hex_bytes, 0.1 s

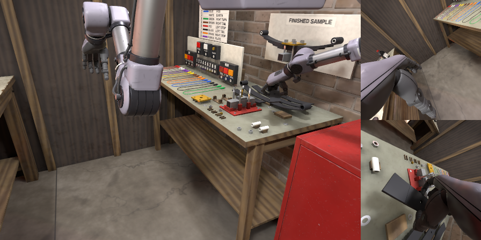R 450 376 1103, 23 92 32, -87 6 48, 23, tips 14 20 108, 23 73 109, 5 45 63, -12 43 56, -28 40 51. L -285 211 878, 0 100 0, 45 0 -89, 96, tips 15 12 123, 26 -105 124, 5 -106 125, -16 -106 122, -40 -102 103. Base. Camera 1353, 0 41 91, 100 1 0

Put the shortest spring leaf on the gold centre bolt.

7C883E78E84A7FB8F7E95800800800800800800800800800800800800800800800800800800800800800000800800800800800800800800800800800800800800800800800800
